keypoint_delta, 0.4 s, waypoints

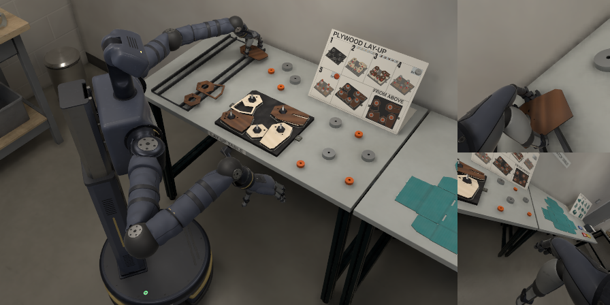R 55 1196 945, 0 100 0, 95 0 31, 96, tips 15 -12 123, 21 106 124, 4 106 125, -13 107 122, -28 104 102. L 64 1327 1969, 1 100 1, -67 1 -74, 79, tips 15 0 125, 24 -92 126, 6 -95 125, -10 -40 64, -21 -39 58. Base. Camera 1351, -3 72 69, 100 4 0

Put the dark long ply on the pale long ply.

R500500500t500500500 L501471497510499508488501488t501470499i499516500m500516499r500500496l501500496 B500500500
